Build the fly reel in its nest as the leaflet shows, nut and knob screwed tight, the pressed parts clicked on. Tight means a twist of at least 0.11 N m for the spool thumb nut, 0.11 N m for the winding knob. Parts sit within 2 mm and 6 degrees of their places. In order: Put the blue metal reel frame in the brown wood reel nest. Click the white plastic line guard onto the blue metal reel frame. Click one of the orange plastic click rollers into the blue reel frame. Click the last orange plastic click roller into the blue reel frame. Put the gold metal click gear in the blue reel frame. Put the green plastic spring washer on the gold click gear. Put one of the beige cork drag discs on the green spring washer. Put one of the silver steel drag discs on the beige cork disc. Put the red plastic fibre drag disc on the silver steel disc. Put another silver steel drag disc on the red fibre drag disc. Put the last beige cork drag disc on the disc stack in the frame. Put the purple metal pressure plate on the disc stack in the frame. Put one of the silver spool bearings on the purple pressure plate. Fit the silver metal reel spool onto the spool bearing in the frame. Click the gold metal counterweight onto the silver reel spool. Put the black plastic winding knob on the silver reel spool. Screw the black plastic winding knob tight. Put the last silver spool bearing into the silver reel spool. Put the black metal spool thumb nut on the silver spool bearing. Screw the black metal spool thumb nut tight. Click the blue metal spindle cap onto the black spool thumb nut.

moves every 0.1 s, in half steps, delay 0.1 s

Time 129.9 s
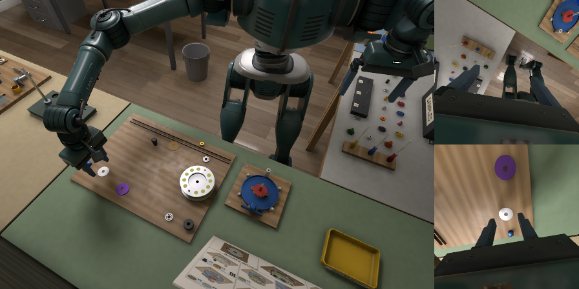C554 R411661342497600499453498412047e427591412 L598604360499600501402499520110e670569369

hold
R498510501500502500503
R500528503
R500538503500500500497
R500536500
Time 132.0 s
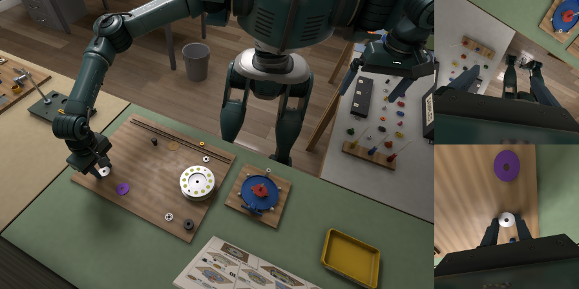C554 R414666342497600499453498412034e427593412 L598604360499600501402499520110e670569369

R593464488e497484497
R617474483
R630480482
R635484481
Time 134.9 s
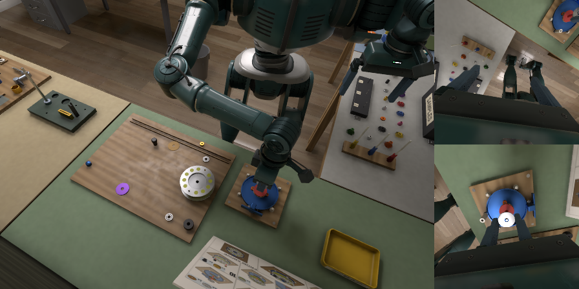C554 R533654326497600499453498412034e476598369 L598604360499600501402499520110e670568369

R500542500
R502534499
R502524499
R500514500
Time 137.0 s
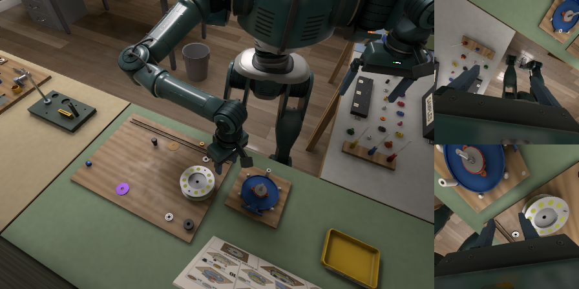C554 R503657347497600500417498445050e445600389 L598604360499600501402499520110e670568369

R392502564500576500500
R393502563503572500500
R396502563503566500500
R405506558500560500500
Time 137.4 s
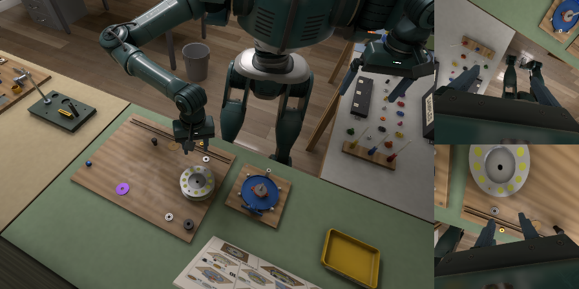C554 R482657361498600501400498496050e429597412 L598604360499600501402499520110e670568369

R420512551500550500500
R439516540501540502500
R463518524501530502500
R481514511500518500500
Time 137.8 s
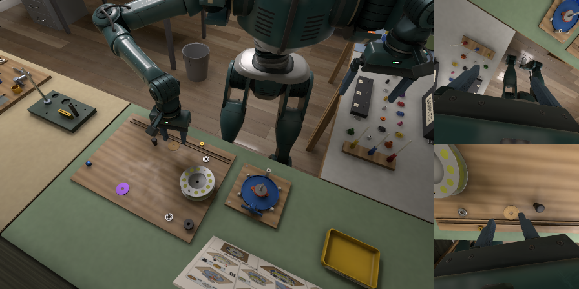C554 R469660369498600502404498528050e423593426 L598604360499600501402499520110e670568369

R493508504
R497502500
hold
hold
R500518500
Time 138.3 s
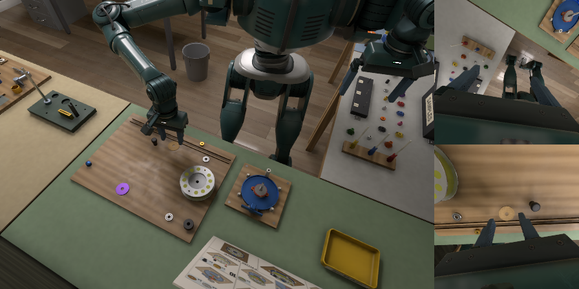C554 R468661369499600502405498531050e423593427 L598604360499600501402499520110e670568369

R500538500e503506492
R501540502
R500530500500500500500
R500518500
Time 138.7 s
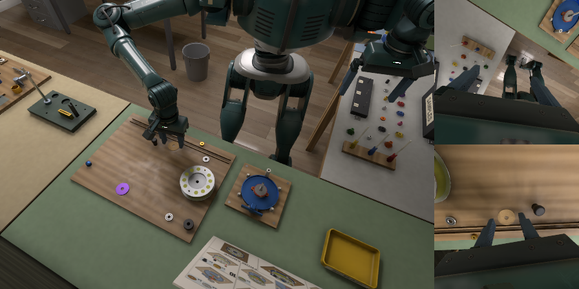C554 R468668369498600502405498531050e424595426 L598604360499600501402499520110e670568369

hold
R500502500
hold
R500502500500500500477
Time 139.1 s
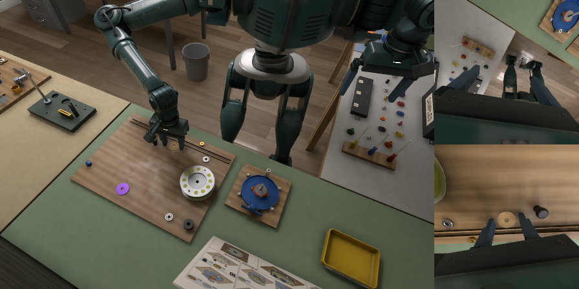C554 R468669369498600502405498531050e424595426 L598604360499600501402499520110e670568369

hold
hold
hold
R502498499
R512484492
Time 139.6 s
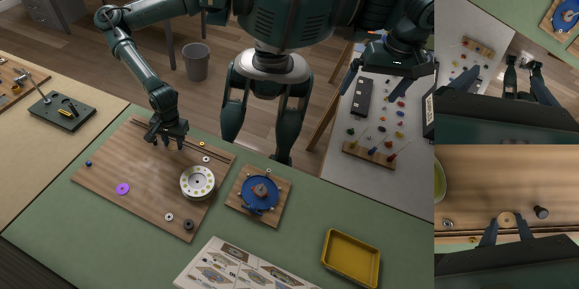C554 R468669369498600502405498531038e424595425 L598604360499600501402499520110e670568369

R530466482
R555458466
R577460449
R591468440
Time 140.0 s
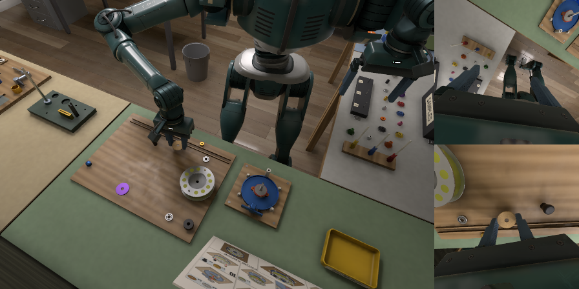C554 R477662364498600502405498531038e427598415 L598604360499600501402499520110e670568369

R600474438
R604476437
R605476435
R605474435
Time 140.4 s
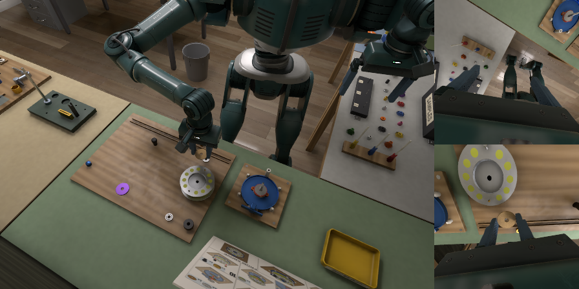C554 R499656350498600503405498531038e442603393 L598604360500600501402499520110e670568369

R605474438
R605476438
R600480438
R591484443
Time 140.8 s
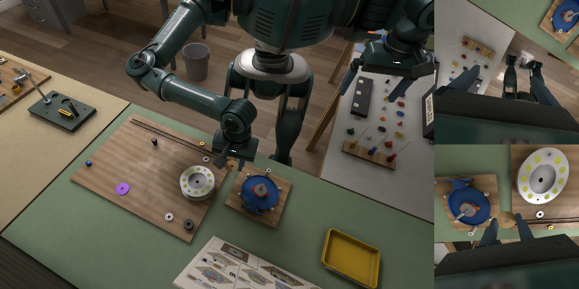C554 R522651336498600503405497531038e462602376 L598604360500600501402499520110e670568369

R576490453
R555500466
R533508480
R513508491
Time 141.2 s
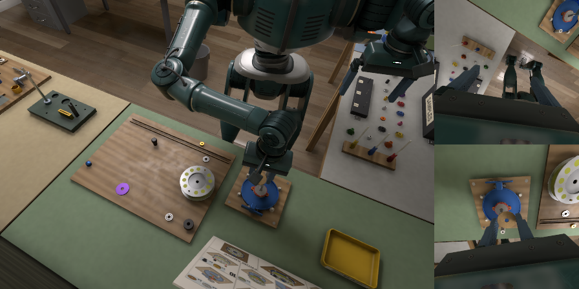C554 R537649327498600503405497531038e476600370 L598604360500600501402499520110e670568369

hold
hold
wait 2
R502502499
R502504499
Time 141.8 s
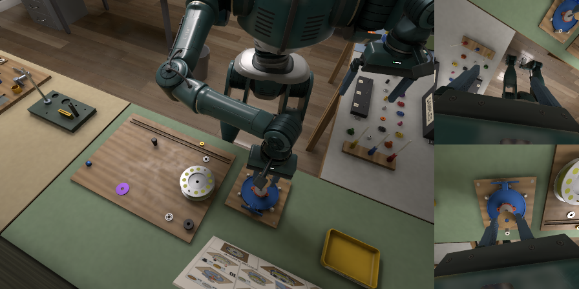C554 R538650327498600502405498531038e476600370 L598604360499600501402499520110e670568369

R503510500
R500518500
R500528500
R500534500
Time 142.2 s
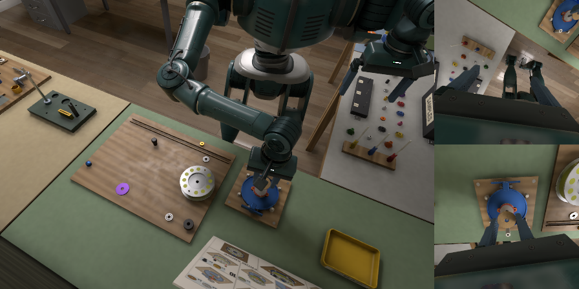C554 R538653326498600502405498531038e477602370 L598604360499600501402499520110e670568369

R500538500
R500536500
R500532500
R500518500
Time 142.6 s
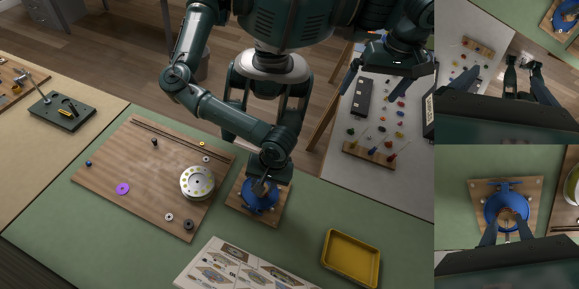C554 R538661326498600502405498531038e478605371 L598604360499600501402499520110e670568369

R500510500
hold
hold
R500500500500500500514
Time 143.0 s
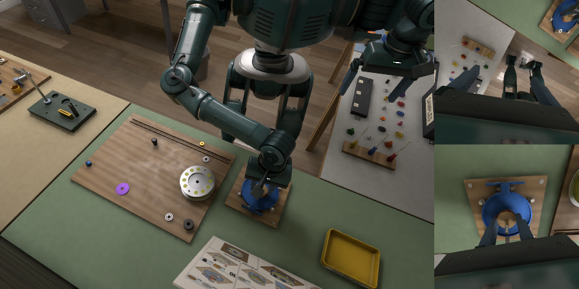C554 R538663326498600502405498531038e478606371 L598604360499600501402499520110e670568369

R498500501500500500512
hold
R500500500
R502496499
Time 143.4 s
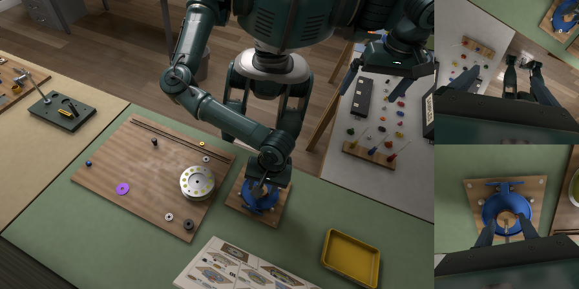C554 R538663327498600502405498531050e477606371 L598604360499600501402499520110e670568369

R502474499
R499448498
R483434499
R462438501
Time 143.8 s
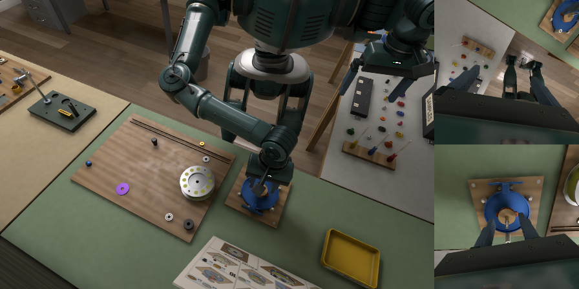C554 R537655326499600502405498530050e476601370 L598604360499600501402499520110e670568369

R426462503
R393486502
R372504502
R368512503
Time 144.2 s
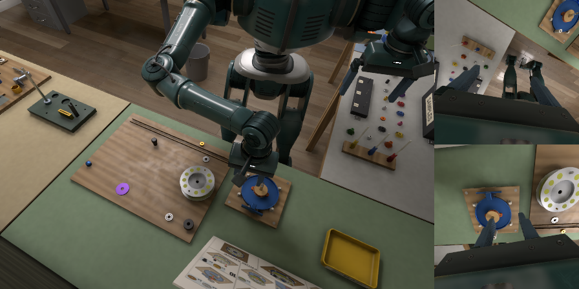C554 R519648327499600502405498531050e459599377 L598604360499600501402499520110e670568369

R369514502
R368516503
R368516503
R371516503
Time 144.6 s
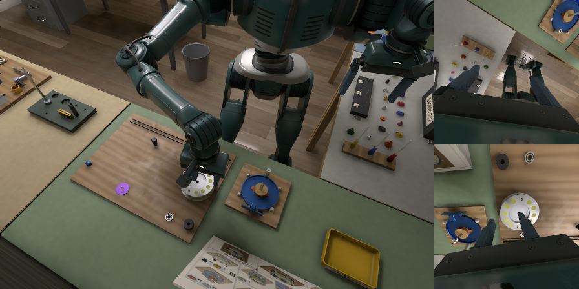C554 R490652327499600502405498530050e444598388 L598604360499600501402499520110e670568369

R371516501
R369514502
R369514502
R372514502
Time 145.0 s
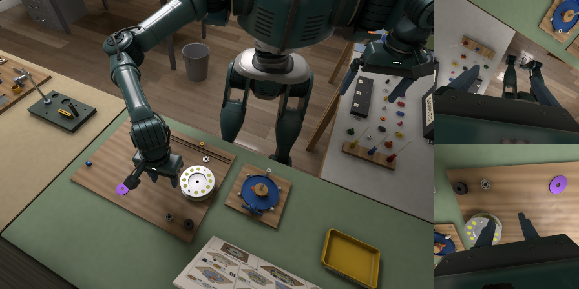C554 R461655328499600503405498530050e436596397 L598604360499600501402499520110e670568369

R384516503
R402518503
R430520502
R457520500
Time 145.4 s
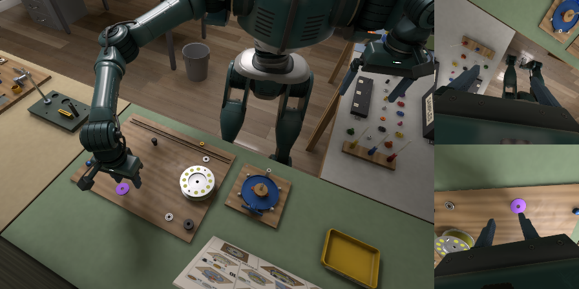C554 R438659328499600503405498531050e434595400 L598604360499600501402499520110e670568369

R483512499
hold
R500500500
hold
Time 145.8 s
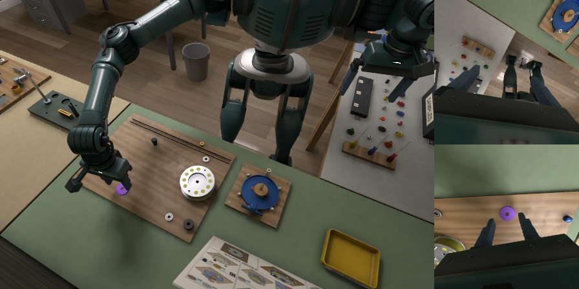C554 R434661328499600502405498530050e434596400 L598604360499600501402499520110e670568369

R500504500
R498520501
R498536501
R498538501
R500532503
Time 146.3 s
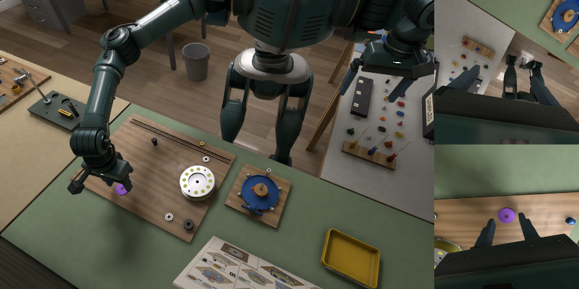C554 R434666329498600503405498531050e435598400 L598604360499600501402499520110e670568369

R500518500
hold
hold
hold
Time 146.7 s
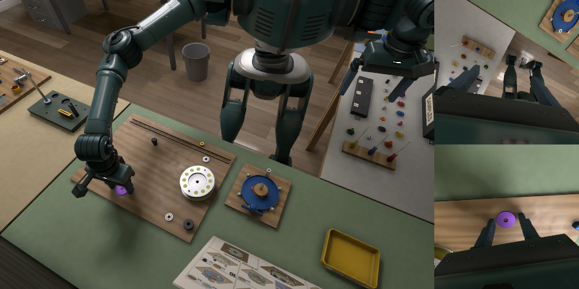C554 R434669329498600502405498531050e436599399 L598604360499600501402499520110e670568369

hold
R500502500500500500477
hold
hold
hold
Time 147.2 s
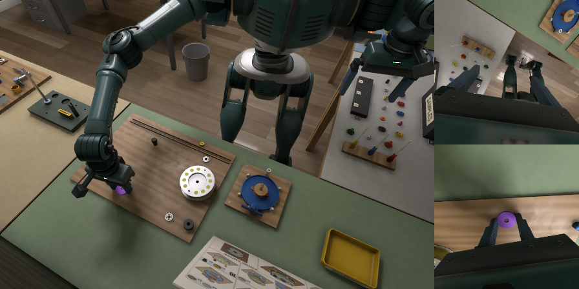C554 R434669329498600502405498531039e436599399 L598604360499600501402499520110e670568369

R503498500
R518482500
R538462499
R572458498
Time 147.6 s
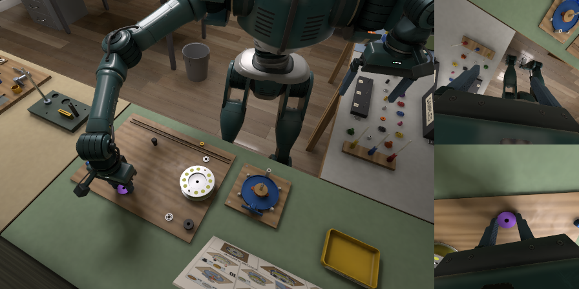C554 R438665329498600502405498531038e435598400 L598604360499600501402499520110e670568369

R604464498
R625472498
R633476498
R632480497
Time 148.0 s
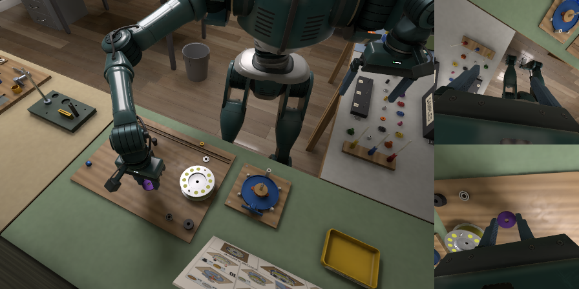C554 R464658328498600502405497531038e437598396 L598604360499600501402499520110e670568369

R629480497
R631480498
R631478498
R632480497
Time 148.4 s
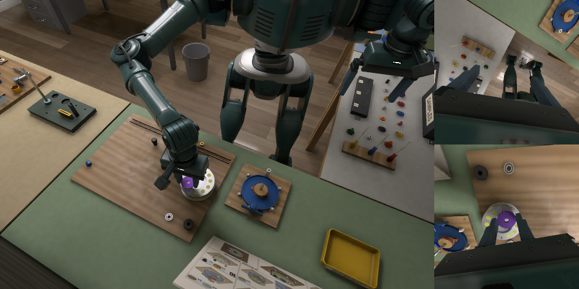C554 R492654328498600502405498531038e447600386 L598604360500600501402499520110e670568369

R635480497
R633482498
R629482499
R615486498
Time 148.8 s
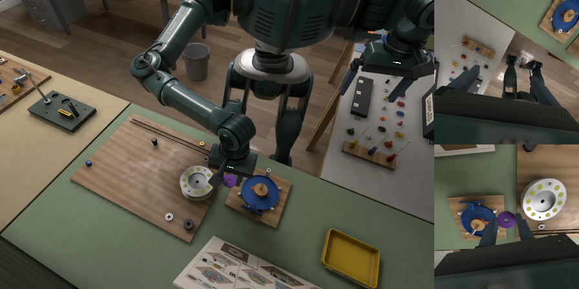C554 R521650327498600503405497531038e464600375 L598604360500600501402499520110e670568369

R600492496
R572502498
R544510499
R520508499
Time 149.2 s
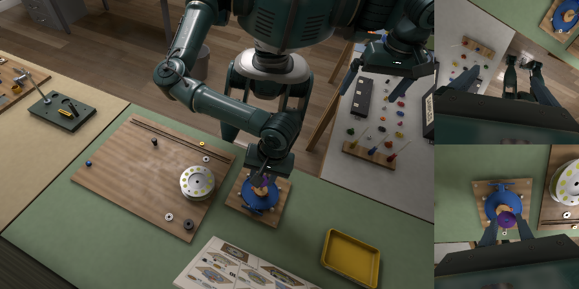C554 R537650327498600503405497531038e476600370 L598604360499600501402499520110e670568369

hold
hold
R500500500
R500502500
R500508500
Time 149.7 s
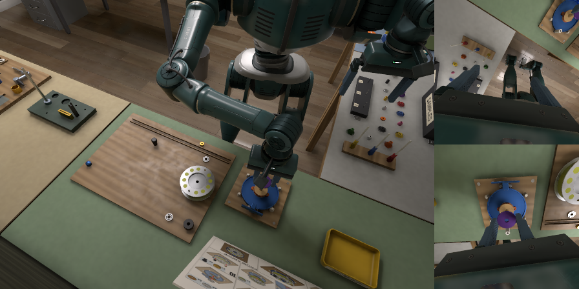C554 R538650327498600502405498531038e477600370 L598604360499600501402499520110e670568369

R500516500
R500526500
R500532500
R500536500
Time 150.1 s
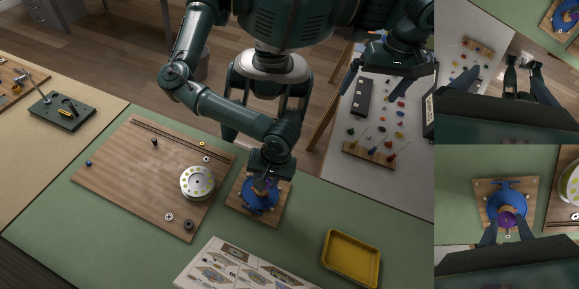C554 R538655327498600503405498531038e477603370 L598604360499600501402499520110e670568369

R498538501
R498532501
R499520498
hold
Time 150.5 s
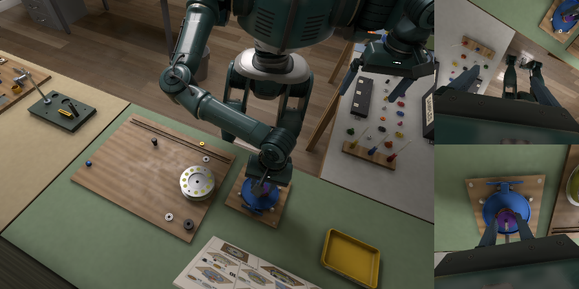C554 R538662327498600503405498531038e477605371 L598604360499600501402499520110e670568369

R500502500
hold
hold
R500502500500500500514
R500502500500500500509
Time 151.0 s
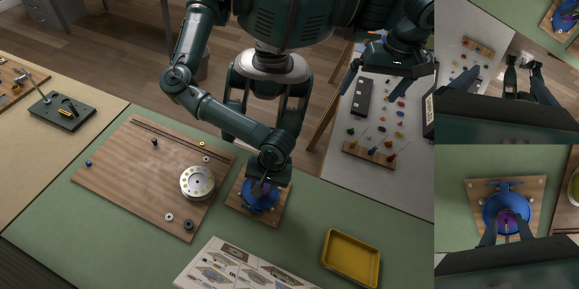C554 R538662327499600502405498531044e477605371 L598604360499600501402499520110e670568369

hold
hold
R500486500
R500464500
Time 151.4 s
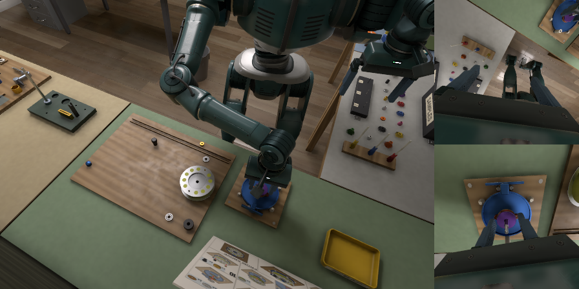C554 R538661327498600502405498531047e477605371 L598604360499600501402499520110e670568369

R497446503
R487436509
R466448522
R439478542
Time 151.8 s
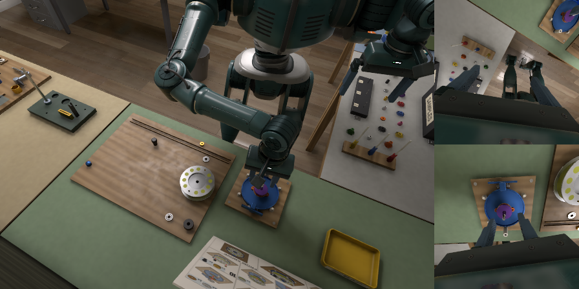C554 R534649329498600502405498531047e472600371 L598604360499600501402499520110e670568369

R417504556
R407520564
R406528568
R407532567
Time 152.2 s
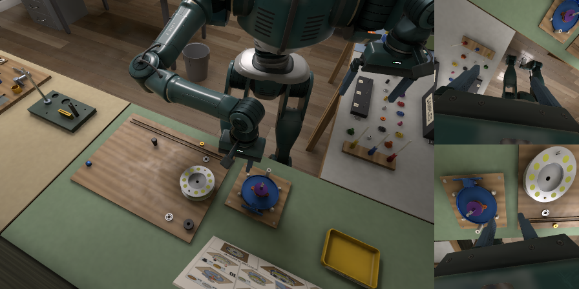C554 R515652342499600502405498531047e452603383 L598604360499600501402499520110e670568369

R413532562
R424530553
R443528541
R464526526
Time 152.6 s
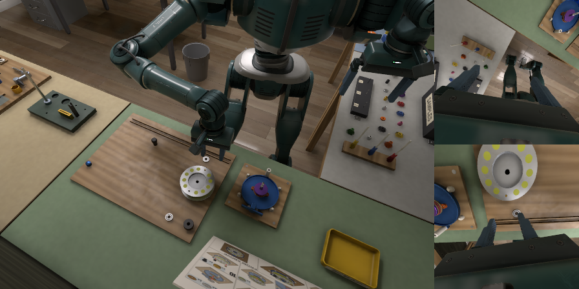C554 R499659354499600502405498531047e438603398 L598604360499600501402499520110e670568369

R481518514
R493508504
hold
hold
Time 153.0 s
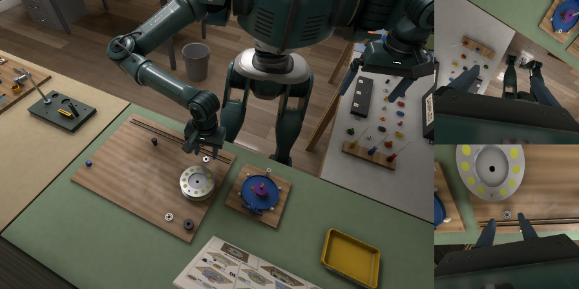C554 R497661355499600502405498530047e437604401 L598604360499600501402499520110e670568369

hold
R500500500500500500485
R500504500
R500518500
R499532498
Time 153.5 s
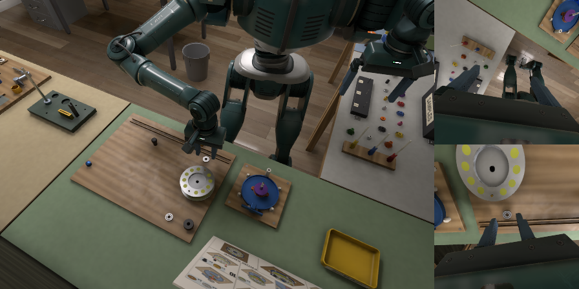C554 R497662355499600502405498530032e437604401 L598604360499600501402499520110e670568369

R500534500
R502528499
R500518500
hold
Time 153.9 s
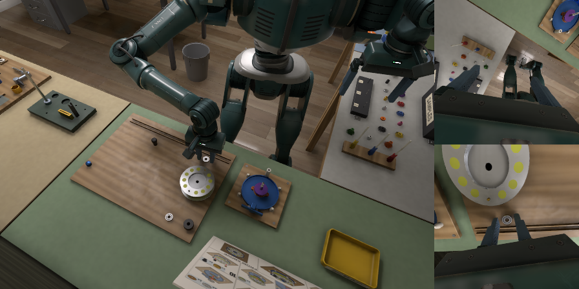C554 R496668355498600503405498531032e438607402 L598604360499600501402499520110e670568369

hold
hold
R500498500500500500477
hold
hold
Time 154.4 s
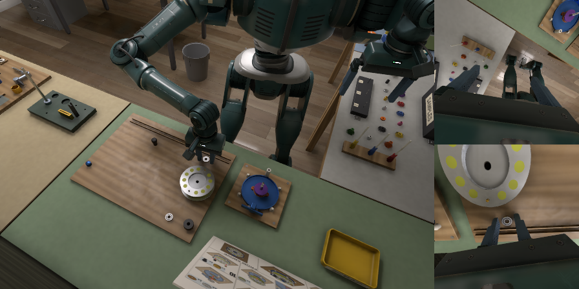C554 R496669355499600502405498530023e438607402 L598604360499600501402499520110e670568369

hold
hold
hold
R507490496
R516472488
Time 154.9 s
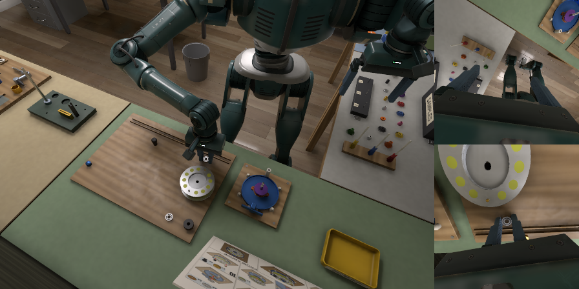C554 R497668355499600502405498531021e438606401 L598604360499600501402499520110e670568369

R536458474e523486459
R557452459
R578452446
R587458438
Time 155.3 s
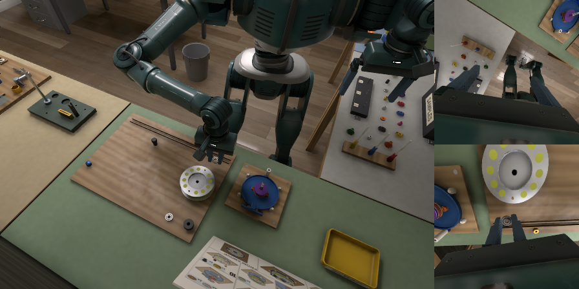C554 R508658347498600503405498530021e446604389 L598604360500600501402499520110e670568369

R593462436
R593464436
R588470440
R578478446
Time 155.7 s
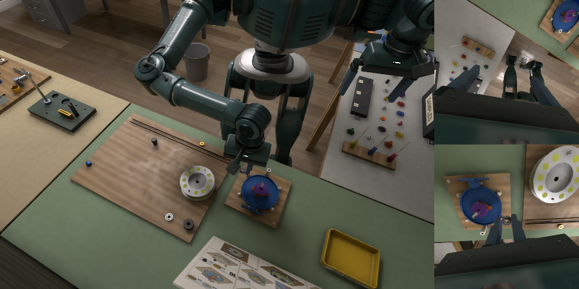C554 R528650333498600503405497530021e466601374 L598604360500600501402499520110e670568369

R560490459
R539502472
R518510484
R505506493
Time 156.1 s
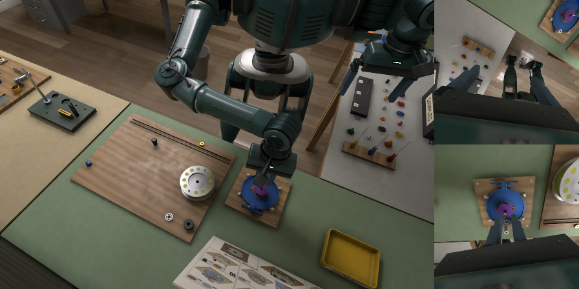C554 R538650326498600503405498530021e476600369 L598604360499600501402499520110e670568369

R502502499
hold
hold
R498508501
R498516501
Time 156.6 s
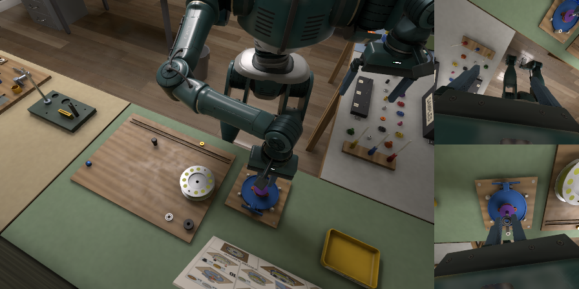C554 R538651326499600502405498530021e477600370 L598604360499600501402499520110e670568369

R501524502
R501528502
R500532500
R500534500
